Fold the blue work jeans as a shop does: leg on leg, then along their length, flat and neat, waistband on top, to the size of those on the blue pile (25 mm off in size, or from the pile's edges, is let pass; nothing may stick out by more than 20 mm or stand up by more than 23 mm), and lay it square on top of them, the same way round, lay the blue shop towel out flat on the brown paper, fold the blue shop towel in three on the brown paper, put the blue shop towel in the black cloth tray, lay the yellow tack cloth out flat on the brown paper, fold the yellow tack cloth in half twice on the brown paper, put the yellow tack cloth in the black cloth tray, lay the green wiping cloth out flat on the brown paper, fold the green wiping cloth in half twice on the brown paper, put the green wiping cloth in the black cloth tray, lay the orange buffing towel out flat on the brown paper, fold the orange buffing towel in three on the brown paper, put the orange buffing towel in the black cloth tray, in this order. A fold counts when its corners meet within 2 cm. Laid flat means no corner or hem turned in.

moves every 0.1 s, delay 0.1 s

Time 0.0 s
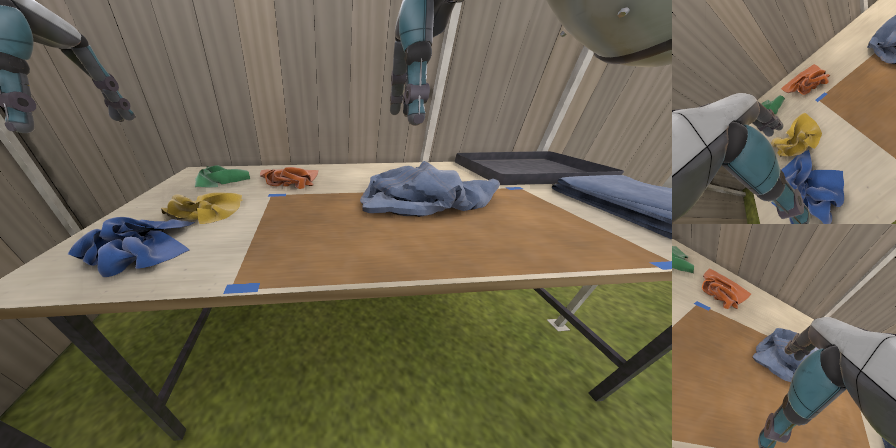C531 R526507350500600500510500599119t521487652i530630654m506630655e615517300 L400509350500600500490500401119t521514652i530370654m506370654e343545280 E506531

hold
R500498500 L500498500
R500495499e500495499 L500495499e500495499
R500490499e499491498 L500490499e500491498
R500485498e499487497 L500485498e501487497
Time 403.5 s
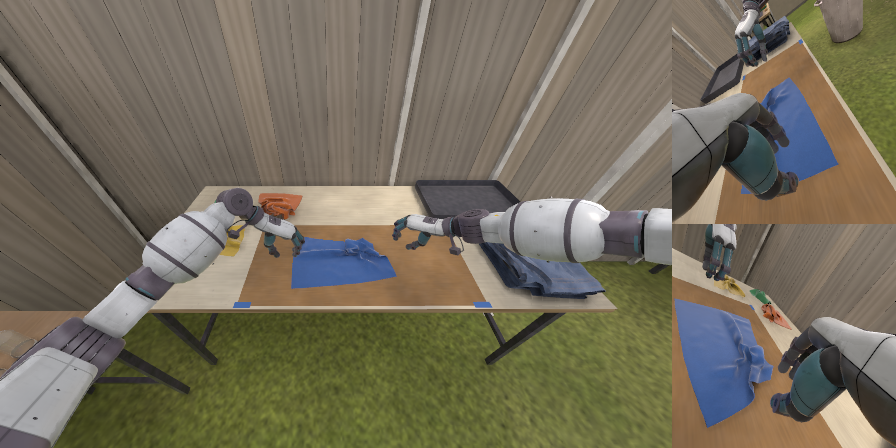C542 R563656401474594522428466561035t521530653i530586654m506585654e648553295 L453656386500600500401500483043t521474653i530410654m506410654e374619290 E500542

R490494511503502501500
R486492514504502501500e496505506
R483490516505503501500
R480487519506504501500
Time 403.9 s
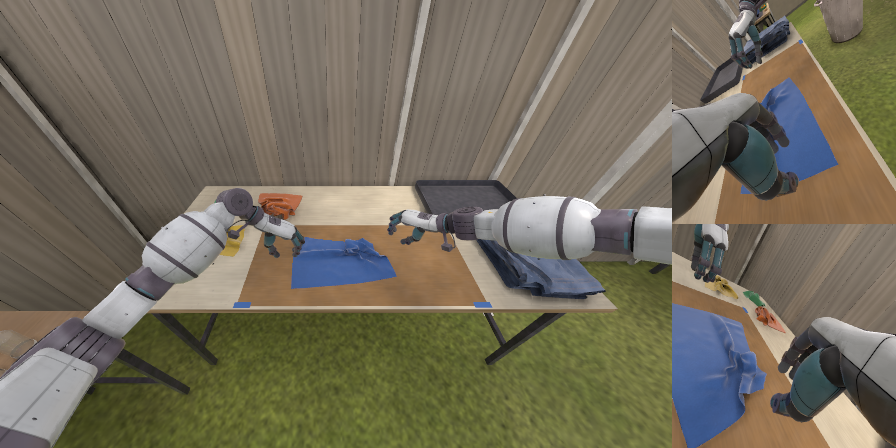C542 R557653406473592527430462561035t521530653i530586654m506585654e646554297 L453656386500600500401500483043t521474653i530410654m506410654e374619289 E500542

R478486521506505501500
R476486521505505501500
R475487520504506500500e488509512
R473488519503506499500e488512511
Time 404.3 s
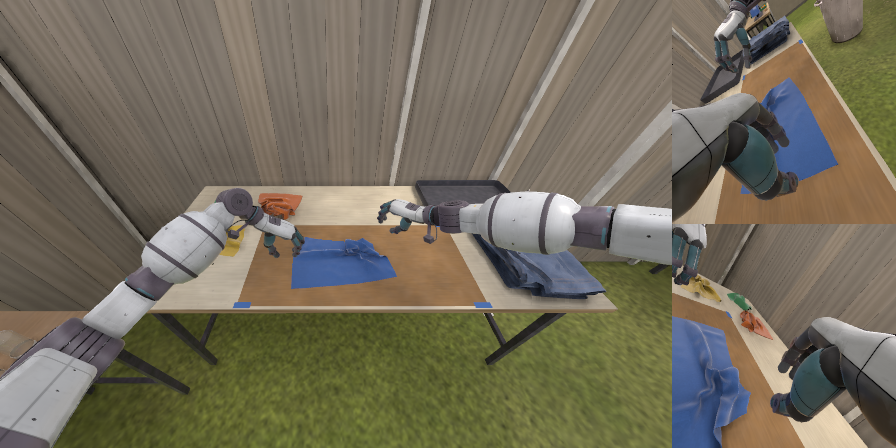C542 R548647415475590536435457563035t521530653i530586654m506585654e643558301 L453656386500600500402500483043t521474653i530410654m506410654e374619289 E500542

R471489516501505499500e487516511
R471492512499505498500e487519510
R471492508498505498500e487521509
R472495503496504497500e487522508
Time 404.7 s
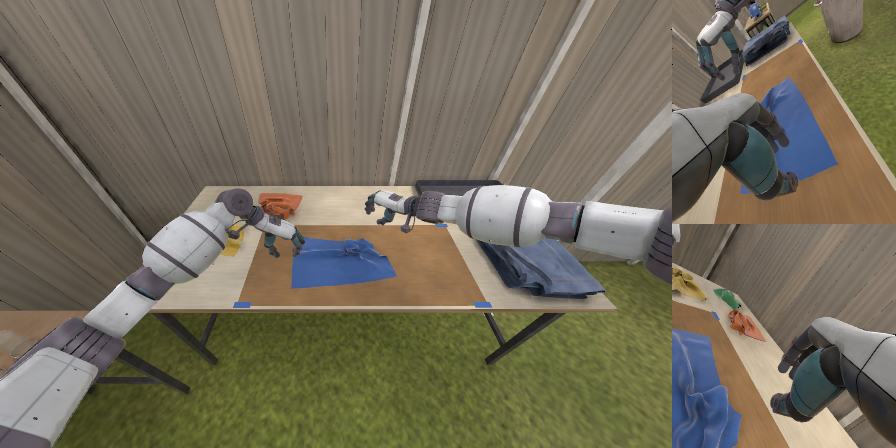C542 R535642422480590538440458568035t521530653i530586654m506585654e637563307 L453656386500600500401500483043t521474653i530410654m506410654e374619289 E500542

R481501500495503495500e489525505
R496506501496501491500e492527500
R510511500496499488500e495527496
R514512496495497488500e496527494
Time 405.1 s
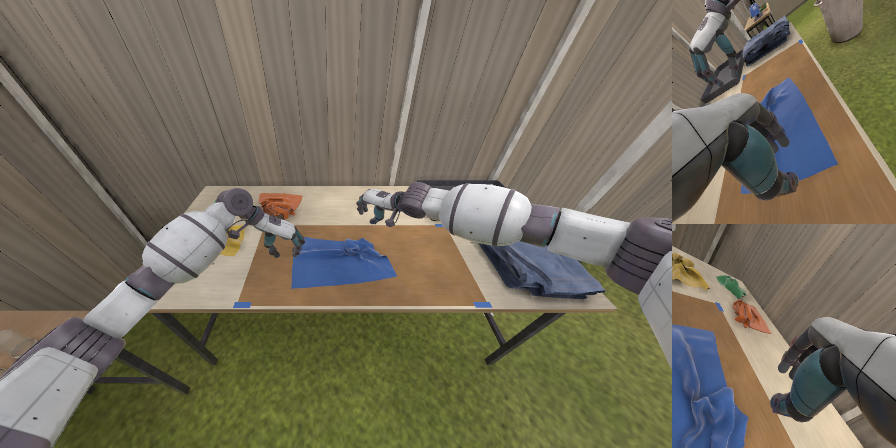C542 R531644423491594531438470572035t521530653i530586654m506585654e632573309 L453656386500600500402500483043t521474653i530410654m506410654e374619289 E500542

R515513492494495488500e496527493
R514513488493493489500e496526493
R514513485492491490500e496525492
R514513482491489492500e496525491
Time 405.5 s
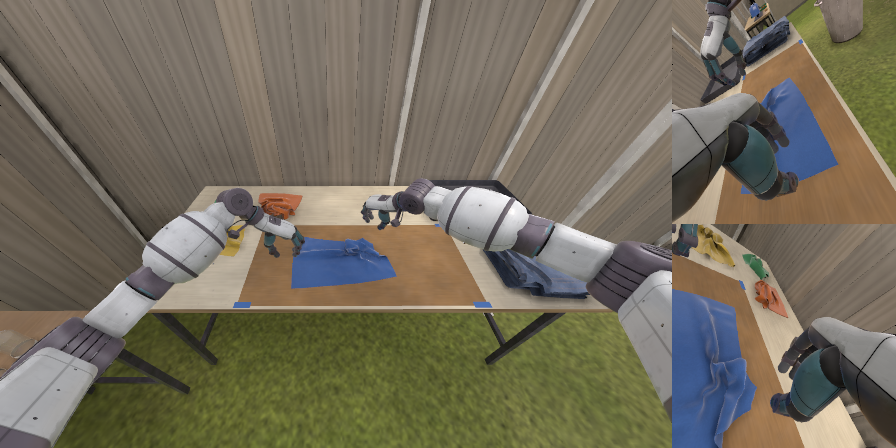C542 R538650418505598522428488568035t521530653i530586654m506585654e631584306 L453656386500600500402500483043t521474653i530410654m506410654e374619289 E500542

R513510480491487494500e496524491
R513509478491486495500e496523491
R512508478492485496500e496521490
R511506478493485498500e497519490
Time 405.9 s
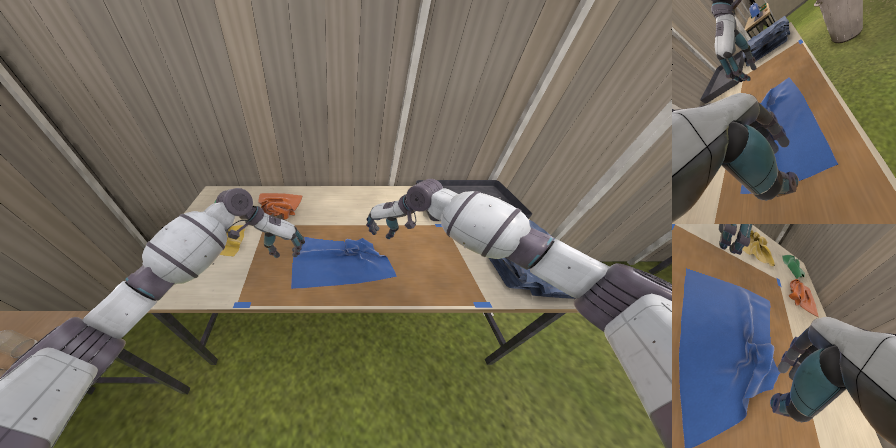C542 R544654408510599510415503553035t521530653i530586654m506585654e629595302 L453656386500600500402500483043t521474653i530410654m506410654e374619289 E500542

R511504478493485500500e497518490
R511505479494485501500e497517491
R510502481495486502500e497515491
R509501483496488503500e497513492
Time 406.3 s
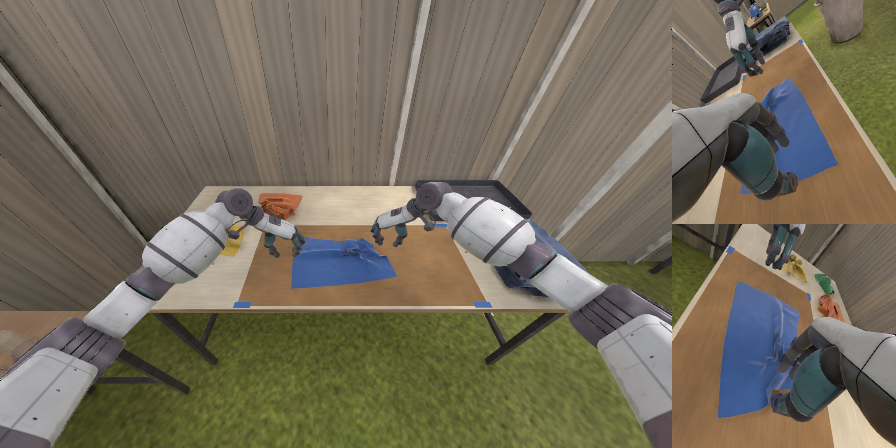C542 R548656398508600505405506531035t521530653i530586654m506585654e629603296 L453656386500600500402500483043t521474653i530410654m506410654e374619289 E500542

R508501485496489503500e498511493
R507501487497490502500e498509495
R505501489498492502500
R504499492499494502500e498506496
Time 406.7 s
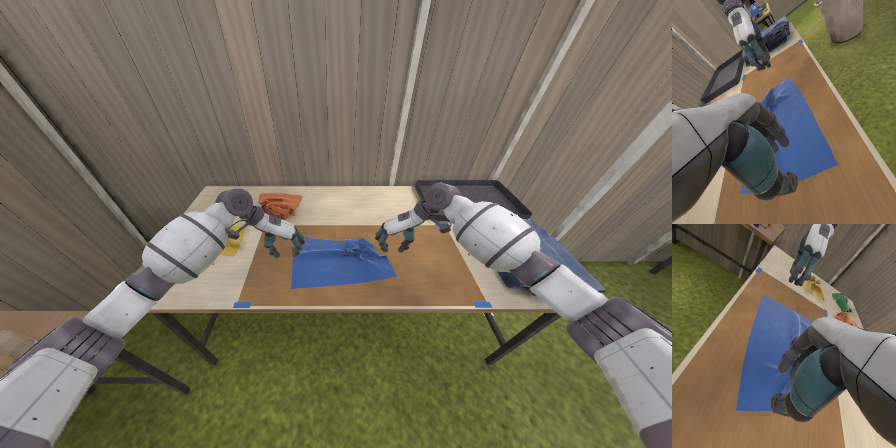C542 R552656391502600501401502515035t521530653i530586654m506585654e628608293 L453656386500600500402500483043t521474653i530410654m506410654e374619289 E500542

R503499494499495502500
R501501496
R501500499499499500500
hold
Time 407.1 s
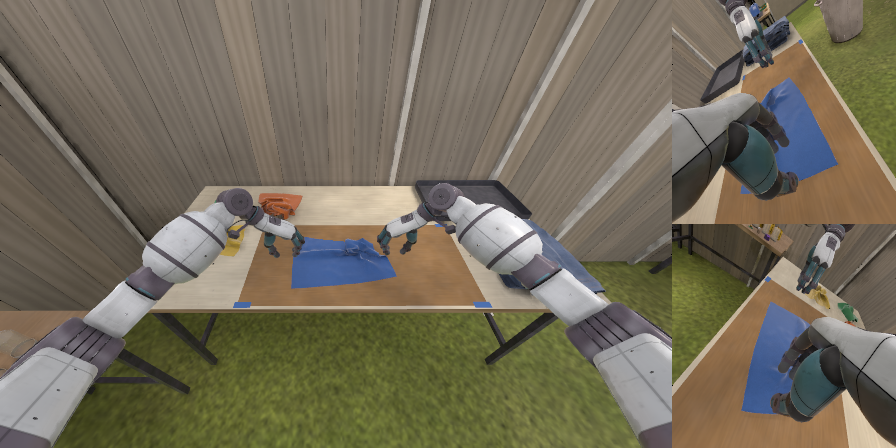C542 R553656389500600500400500509035t521530653i530586654m506585654e628610291 L453656386500600500402500483043t521474653i530410654m506410654e374619289 E500542

hold
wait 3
R501500499
hold
hold
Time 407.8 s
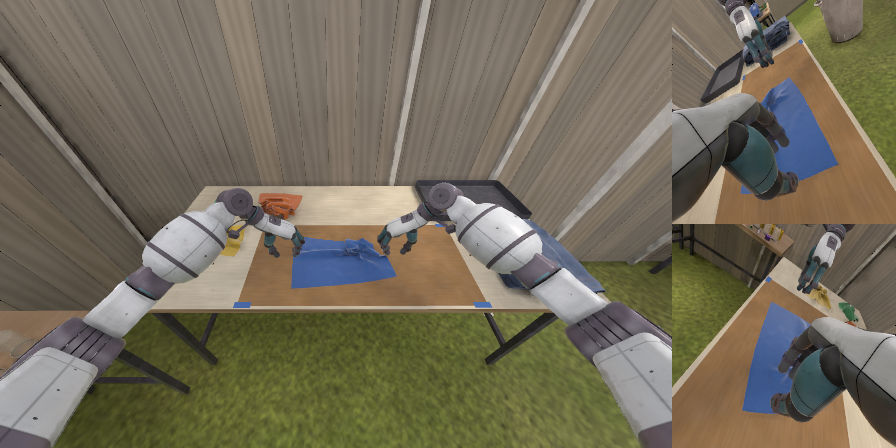C542 R553656389500600500400500509035t521530653i530586654m506585654e628610291 L453656386500600500402500483043t521474653i530410654m506410654e374619289 E500542

hold
R498513498500494501500t500497500i500503500m500504500 L508513492500502500500
R495527496500488502500t500496500i500504500m500505500 L517527484500503500500
R494534495500486502500 L520534480500504500500
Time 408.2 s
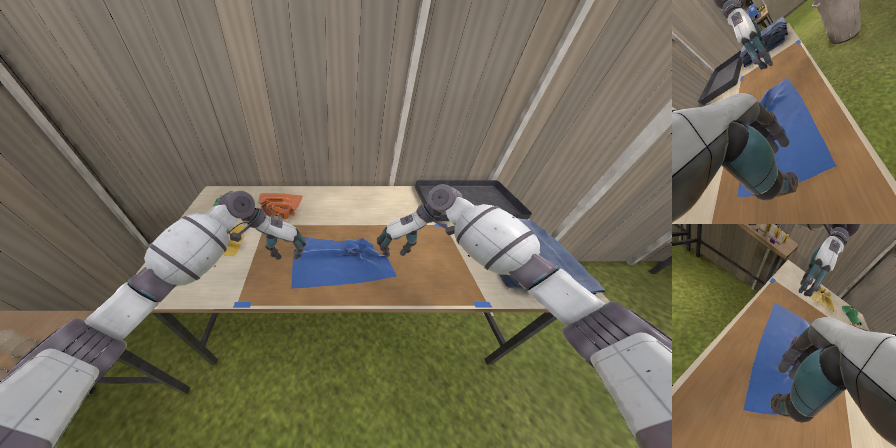C542 R552660388499600500400499503038t521529653i530587654m506587654e627611292 L456660384500600500401500485043t521474653i530410654m506410654e375620289 E500542

R495530496500486501500 L520529482501504499500
R495529496500487501500 L518528484500504499500
R495530496500490501500 L514530486500503500500
R498528498500494500500 L508528492500502500500
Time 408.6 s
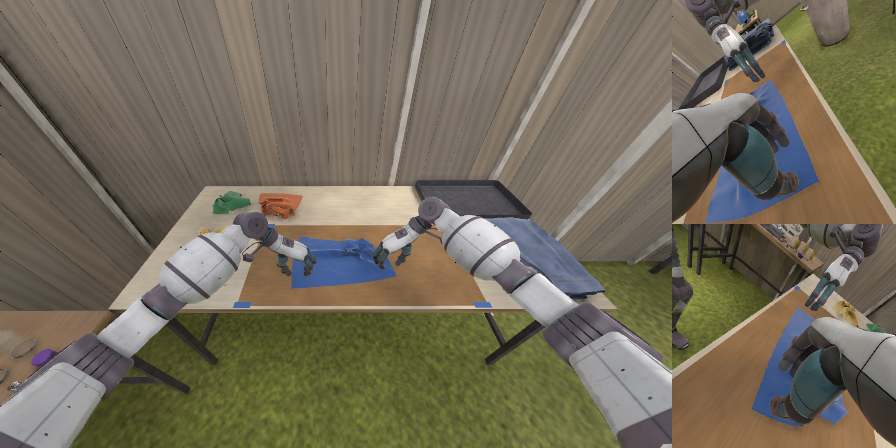C542 R550674386496600500402496483043t521527653i530589654m506590654e621615294 L464673376500600500400500490043t521474653i530410654m506410654e378626284 E500542

R500524499 L503524496
R500517500 L500517499
R500511500 L499511500
R500506500 L500507500
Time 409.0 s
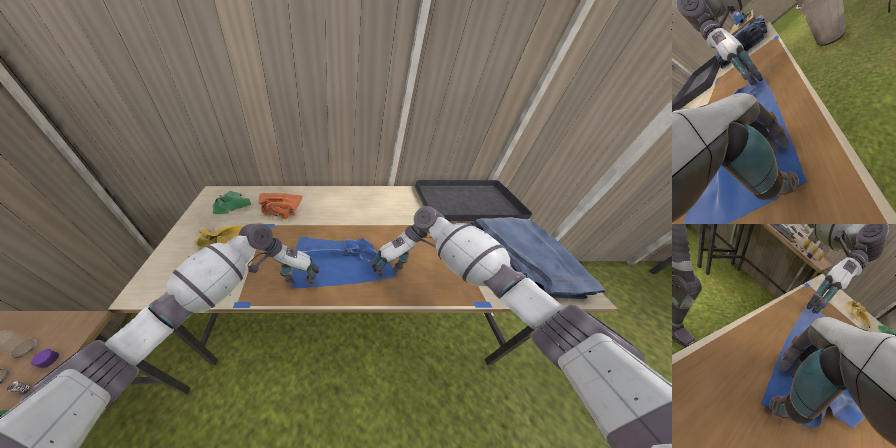C542 R550683386496600499402496479043t521527653i530589654m506590654e617618294 L465682375500600500400500491043t521474653i530410654m506410654e380629282 E500542

R501505500 L500506500
R501504500
R500502500
hold
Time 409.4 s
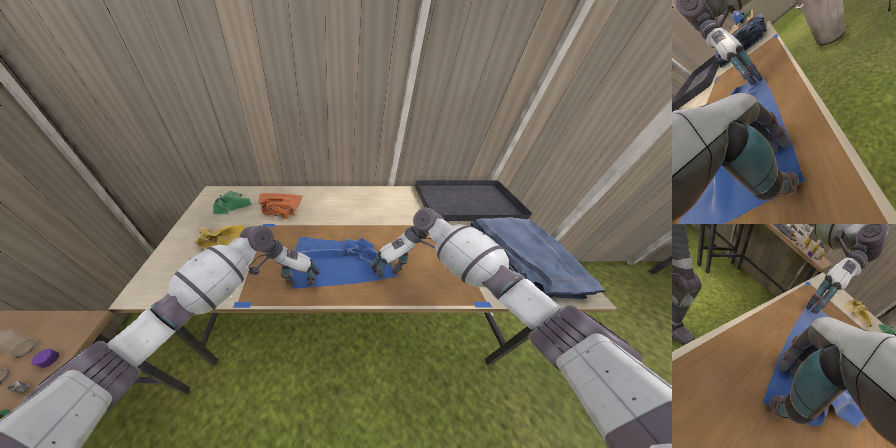C542 R550684386497600500402497479042t521527653i530589654m506590654e617619294 L465684375500600500400500491043t521473653i530410654m506410654e380630282 E500542

hold
R498502500t500501500m500499500 L502500501t500499500i500501500m500502500
R497502499t500505500i500496500m500495500 L504500501t500496500i500504500m500505500
R496502499 L505500501m500505500
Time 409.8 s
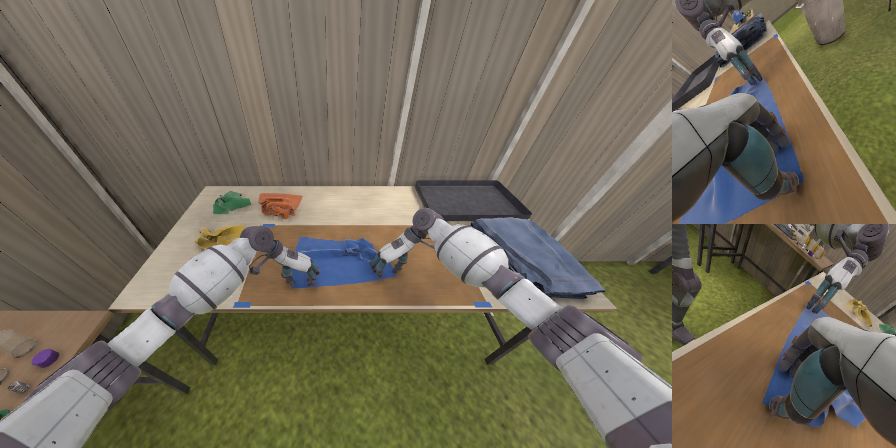C542 R549684386497600500402497479043t521527653i530589654m506590654e616619294 L466684375500600500400500491042t521473653i530411654m506411654e381630282 E500542

R495502499m500495500 L504500501t500496500i500504500m500505500
R494502499t500504500i500496500m500495500 L504501501t500497500i500504500m500505500
R495502499 L505501500t500497500i500504500m500505500
R495502499t500503500i500496500m500495500 L505501500t500496500i500504500m500505500
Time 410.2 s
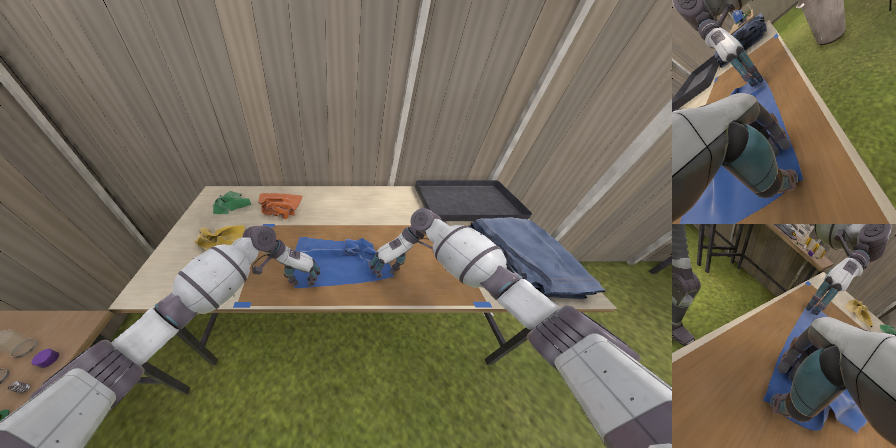C542 R548684385497600500402497479033t521531653i530584654m506583654e616619294 L467684375500600500400500491032t522469653i530416654m506418655e382631283 E500542

R494502499t500504500i500496500m500495500 L505501500t500496500i500504500m500505500
R494502499m500495500 L505501501t500496500i500504500m500505500
R495502499t500504500i500496500m500495500 L505501501t500496500i500504500m500505500
R497502499t500504500i500496500m500495500 Lt500496500i500504500m500505500
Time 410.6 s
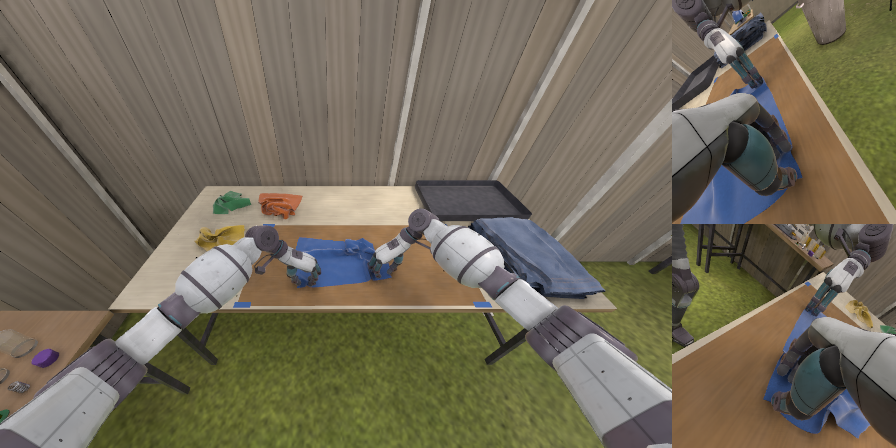C542 R546684385497600500402497479025t521534653i530580654m506577654e615620295 L469684375500600500400500491023t521466653i530421654m506424655e383631283 E500542

Rt501505500m500495500 Lt500495500i500504500m500505500
Rt501505500i500496500m500495500 Lt500495500i500504500m500505500
Rt501505500i500496500m500495500 Lt500495500i500504500m500505500
Rt500505500i500496500m500495500 Lt500495500i500504500m500505500
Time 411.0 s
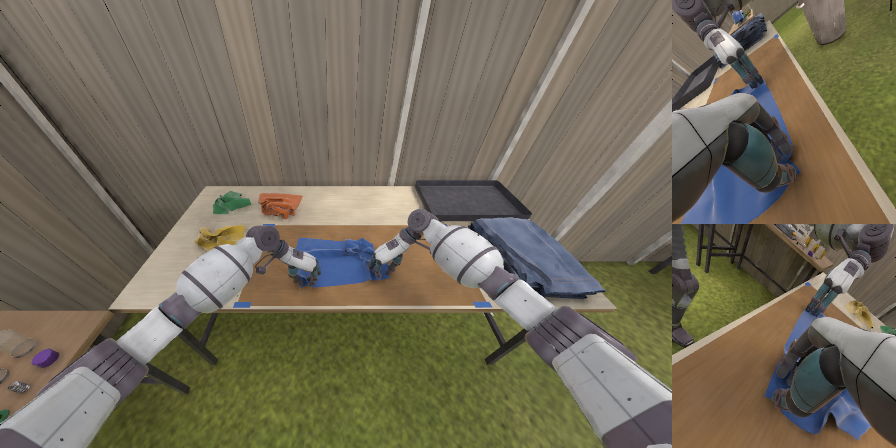C542 R545684385497600500402497479015t521538653i530575654m506571654e615620294 L470684375500600500400500491013t521461653i530426654m506430655e383631284 E500542

Rt500505500i500496500m500495500 Lt500495500i500504500m500505500
Rt500505500i500496500m500495500 Lt500494500i500505500m500506500
Rt500505500i500496500m500495500 Lt500494500i500505500m500506500
Rt500505500i500496500m500495500 Lt500494500i500505500
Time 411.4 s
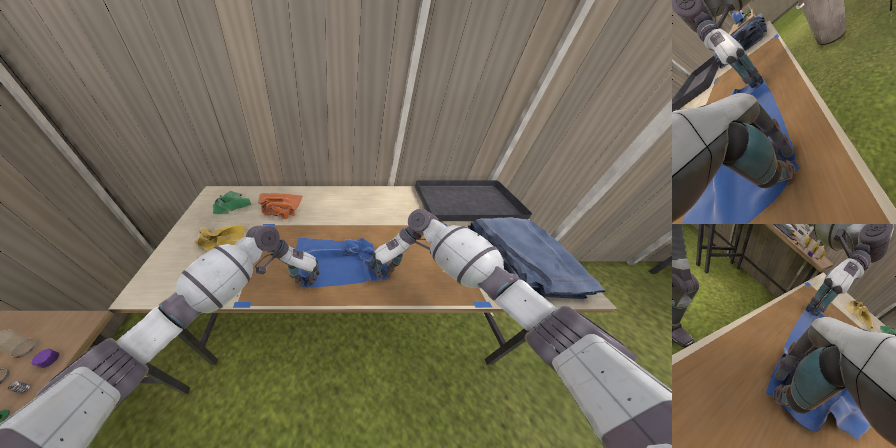C542 R545684385497600500402497479005t521543653i530570654m506565655e615620294 L470684375500600500400500491003t521456654i530431655m506436655e383631284 E500542

Rt500505500i500496500 Lt500494499i500505500
Rt500506500i500495500 Lt500493499i500506500m500502499
Rt500506500i500495500 Lt500493499i500506499
Rt500506500i500495500
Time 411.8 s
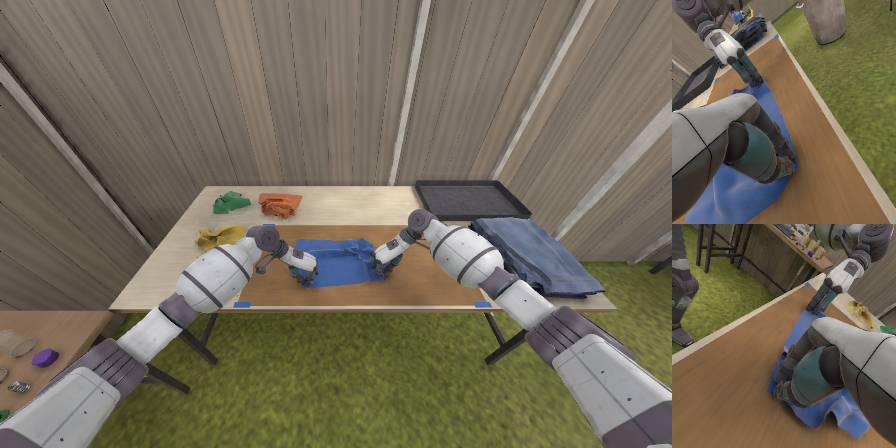C542 R545684385497600500402497479000t521548654i530566655m506561655e615620294 L470684375500600500400500491000t522452654i530435656m506438655e383631284 E500542

Rt500507499i500495499 Lt500493500
Rt501511496i500493497m500496498 Lt501490496i500507497m501504498
Rt502521492i499486494m501493496 Lt502481493i499514495m501507497
Rt504529488i499481492m501491495 Lt503473488i499520492m501509496
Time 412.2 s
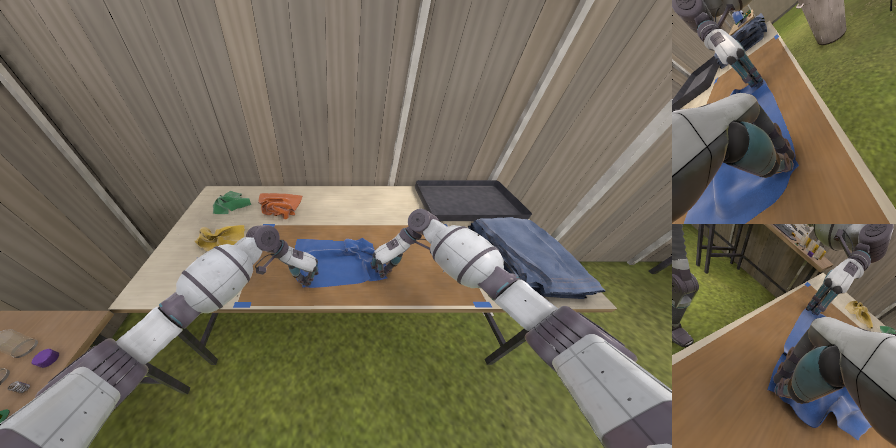C542 R545684385497600500402497479000t521551654i530564655m506560654e615620294 L470684375500600500400500491000t521448654i530437655m506440654e383631284 E500542

Lm500507496
Ri498482492
Ri494486493
Rt504524490i493488494
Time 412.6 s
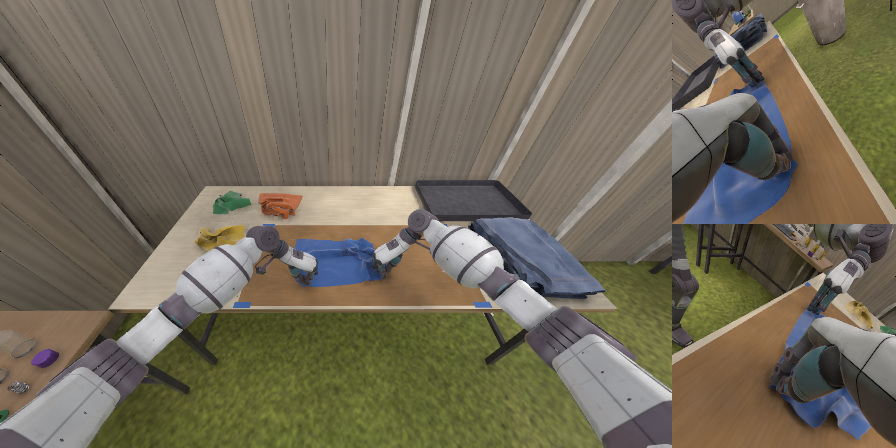C542 R545684385497600500402497479000t521555653i536558653m506560654e615620294 L470684375500600500400500491000t518447653i526438654m505443653e383631283 E500542

Rt504523490
Ri499484493
L501500500
R500500500 L501499500
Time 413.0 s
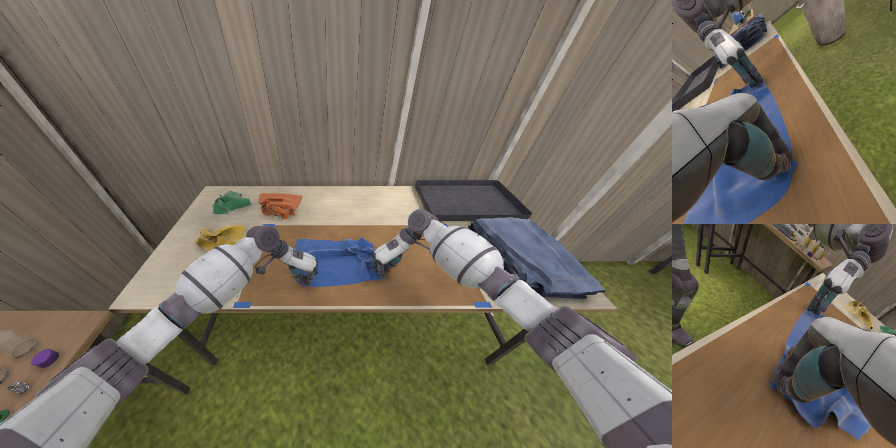C542 R545684385497600500402497479000t519556652i532561654m506561654e615620294 L470684375500600500400500491000t518447653i526438654m505443653e383631283 E500542

R500499500 L500499500
R500497500 L499497500
R500494500i494487494 L500493500
R500490499 L500490500
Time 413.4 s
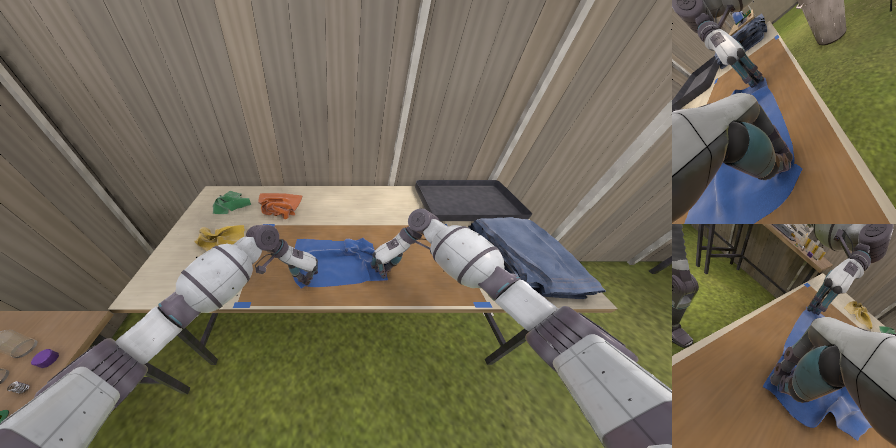C542 R545683385497600500402497479000t520556652i534560654m506561654e615620294 L470683375500600500400500491000t518447653i526438654m505443653e383631283 E500542

R500487499i496486493 L500487502
R500485500i499483492 L500485503
R500484501t504495501i500502500m500502499 L500484504
R500485500 L499484504
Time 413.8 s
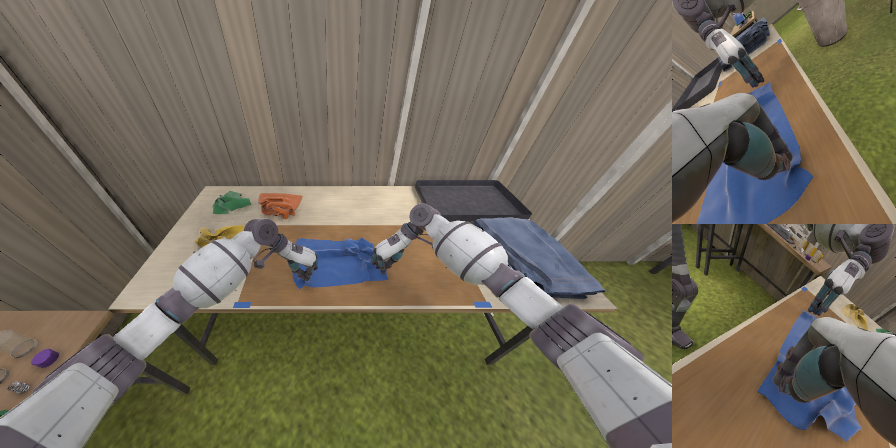C542 R545677385497600500402497479000t517556652i528563654m505562655e617619294 L470677376500600500400500491000t518447653i526438654m505443653e382629285 E500542

R500485500 L499484504t503502500i504498500m501492502
R501487500t505512496i500490496m501496498 L500487503
R501493500t506519493i499486494m501493497 L500493502i503498500
Ri499486494 Lt503486496i500509497m500502499
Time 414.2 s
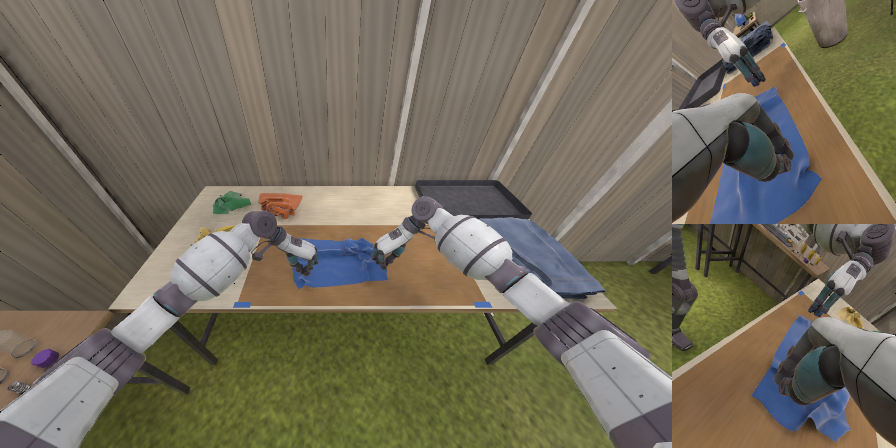C542 R545671385497600500402497479000t518556651i530564654m505564654e618617295 L470671378500600500400500491000t520449653i530436655m506437654e382627287 E500542

Rt505512496i500490496m501495498 Lt504475490i499516493m500508496
Rt505508498i500492497m501496498 Lt503479492i499514494m500507497
Rt504507498i500493497 Lt502494498i500505498m500501499
Rt504506498m500497498 Lt503493498i500505498m501501499
Rt504505498i499494498
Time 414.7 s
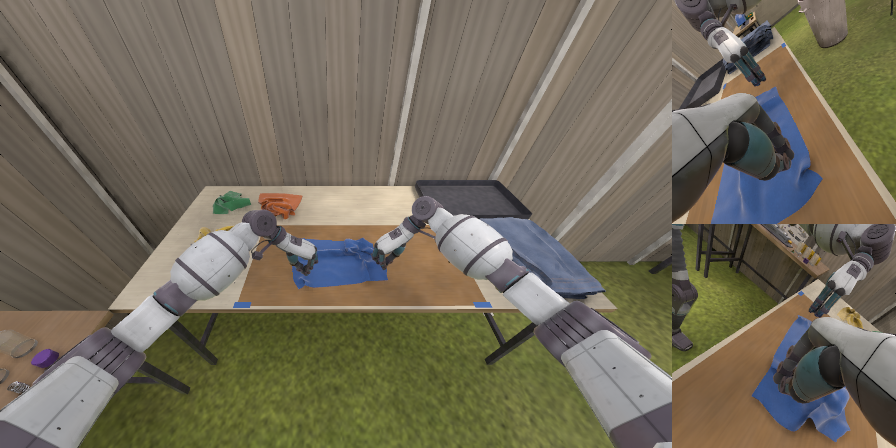C542 R545671385497600500402497479000t519556652i531564654m506564655e618616295 L470671378500600500400500491000t520446652i530436655m506437654e382627287 E500542

Rt504508497i499492497m500496498 Lt503489497i499508497m501503499
Rt504509497m501496498
Rt504510497i499491497m501495498
Lt502496498i500505498m500502499
Rt504507498i498493497m501496498 Lt502498499i500503499m500501499
Rt503502499i499496498m500498498 Lt502497498i500504498
